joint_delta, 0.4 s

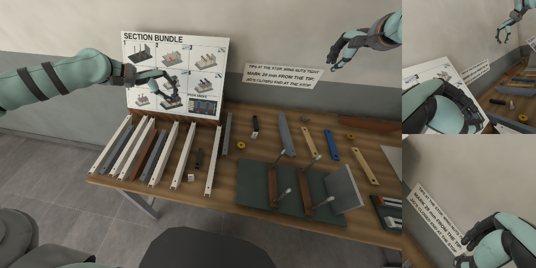R joints 93 73 -70 95 89 -69 65, 620 -253 311, 20 2 -98, 98 8 20, 17, tips 12 24 105, 18 54 105, 4 54 105. L joints 63 83 -57 107 141 -37 1, 499 192 233, -10 -60 -79, -83 49 -26, 9, tips 12 -28 104, 18 -50 105, 4 -50 105. Torso joints 266. Base. Head 12 46. Camera 126 20 546, 60 14 -79, 20 -98 -2

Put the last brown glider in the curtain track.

R498504501501501503497499t500500500i500500500m500500500 L504500497503494503506501t500501500i501500500 B508538500 E501500
